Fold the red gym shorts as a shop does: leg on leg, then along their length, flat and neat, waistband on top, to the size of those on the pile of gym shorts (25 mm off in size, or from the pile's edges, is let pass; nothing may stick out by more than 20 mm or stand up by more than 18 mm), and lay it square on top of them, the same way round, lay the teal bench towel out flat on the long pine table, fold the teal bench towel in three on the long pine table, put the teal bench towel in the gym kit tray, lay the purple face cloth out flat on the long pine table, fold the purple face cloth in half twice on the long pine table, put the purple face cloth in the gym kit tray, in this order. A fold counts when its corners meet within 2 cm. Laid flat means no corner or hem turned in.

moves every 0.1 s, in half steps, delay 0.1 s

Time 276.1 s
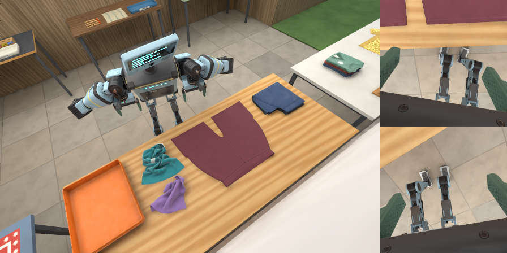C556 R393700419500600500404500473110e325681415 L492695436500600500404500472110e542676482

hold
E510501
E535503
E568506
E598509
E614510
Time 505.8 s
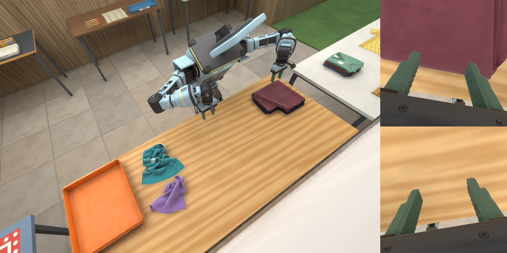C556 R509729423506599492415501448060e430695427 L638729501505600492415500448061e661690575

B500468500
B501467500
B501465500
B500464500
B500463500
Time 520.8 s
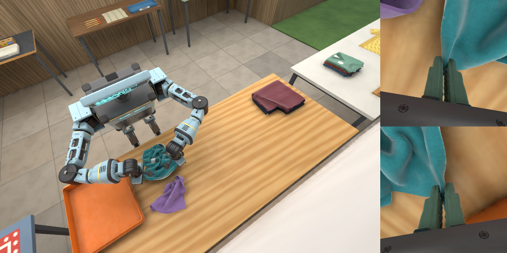C556 R408757334500600504510504401006e331708326 L461757358497600503434496575004e500699424

R503456499494478499500 L502452513496510495500
R503458499494476499500 L501454514493508496500
R501458498492476498500e501470498 L501458517493508496500
R501458498492474498500 L500460519493510496500e510476518
R501456498492474498500 L500456519494510494500e508472517
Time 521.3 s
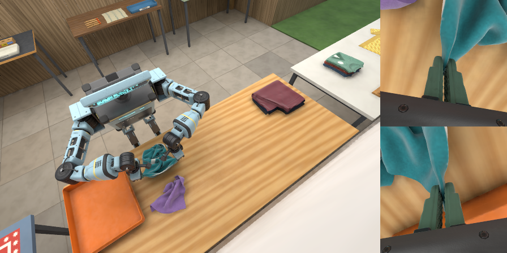C556 R408745334502600497531497405006e331701326 L461745362502600497440503580004e503693428

R503454499492474498500 L499452516494510494500e507470516
R500452500494474499500 L499450516496510495500e506472518
R501444498492476498500 L498442515493510496500
R501442498489484495500 L496440514490508494500
R500436500487492494500 L496434510488504493500
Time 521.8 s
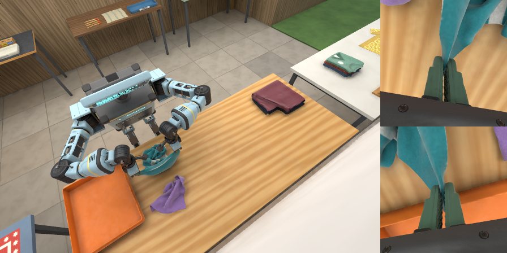C556 R409731334506599490551489415006e331694326 L460731366506599490448512584004e504685432

R499432502486496492500e492456505 L496434507488502493500e499480506
R498430503486498492500e488438509 L495432504486500492500e495460511
R495428504488500493500e487440510 L497432505486500492500e493452515
R494428506488500493500 L500428507487500490500e493456515
R494430506488500493500 L499430506488500493500e493464512
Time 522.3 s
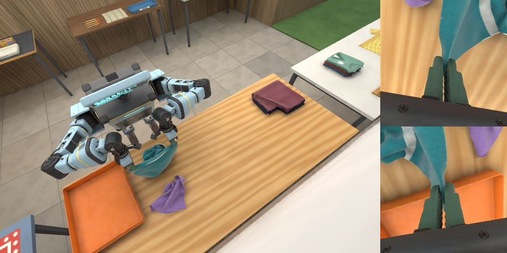C556 R408712335513597478551475418006e329681328 L460712368514597479450525583004e503675436

R495432504490500494500e488446516 L498428503488500493500
R495438504491500495500e487446518 L499434502490500494500
R495444504491500495500 L499444502491500495500
R498468503 L500468500495500497500
R500490500498500499500 L501490498
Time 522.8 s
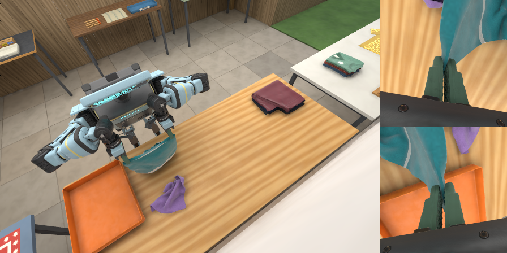C556 R406697336518594471550466420005e327670331 L459697369518594471451534580004e501667438

hold
L500500500
hold
hold
hold
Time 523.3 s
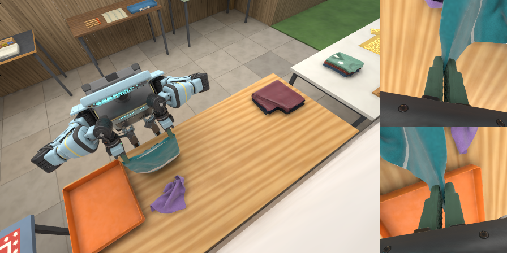C556 R407697336518594471549466420005e326670331 L459697369518594471451534580004e501667438

hold
hold
hold
hold
hold
